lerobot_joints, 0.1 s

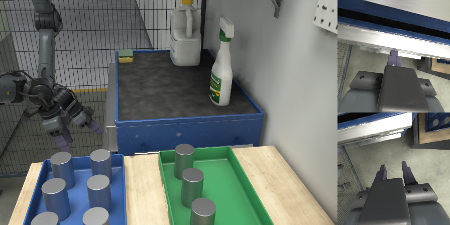R joints -21 20 -68 103 56 -58 15, 135 -61 821, 25 0 -97, 0 -100 0, 45. L joints 0 30 -92 75 51 -33 58, 226 172 723, 64 0 -77, 0 -100 1, 0. Torso joints 608. Camera 337 -972 1430, 14 87 -48, 99 -15 2
{"right_j1.pos": -21.4, "right_j2.pos": 19.9, "right_j3.pos": -67.6, "right_j4.pos": 102.9, "right_j5.pos": 55.9, "right_j6.pos": -57.9, "right_j7.pos": 14.9, "right_grip.pos": 47, "left_j1.pos": 0.3, "left_j2.pos": 29.9, "left_j3.pos": -91.5, "left_j4.pos": 75.0, "left_j5.pos": 50.6, "left_j6.pos": -33.3, "left_j7.pos": 58.1, "left_grip.pos": 0, "t1.pos": 607.8}

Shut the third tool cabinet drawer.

{"right_j1.pos": -21.4, "right_j2.pos": 19.9, "right_j3.pos": -67.6, "right_j4.pos": 102.9, "right_j5.pos": 55.9, "right_j6.pos": -58.0, "right_j7.pos": 14.9, "right_grip.pos": 47, "left_j1.pos": 1.1, "left_j2.pos": 29.8, "left_j3.pos": -90.5, "left_j4.pos": 74.7, "left_j5.pos": 49.1, "left_j6.pos": -33.4, "left_j7.pos": 58.4, "left_grip.pos": 0, "t1.pos": 607.8}
